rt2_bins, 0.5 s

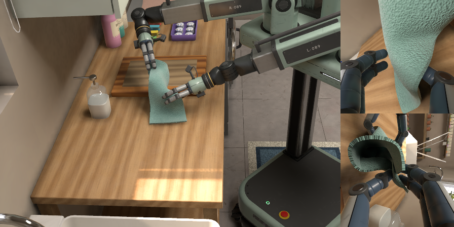R 537 -386 158, 43 80 -41, 27 32 91, 3, tips 0 -13 146, 12 8 147, -12 7 147. L 554 -271 74, 79 -49 -36, -59 -47 -66, 32, tips 0 25 145, 12 -24 146, -12 -24 146. Camera 1302 800 1051, -45 -64 -62, -77 63 -9

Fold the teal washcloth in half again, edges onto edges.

0 128 128 128 128 128 128 255 128 128 128 128 128 128 128 128 128 127 131 137 127 121 126 197 128 128 128 128 129 128 128 129 128
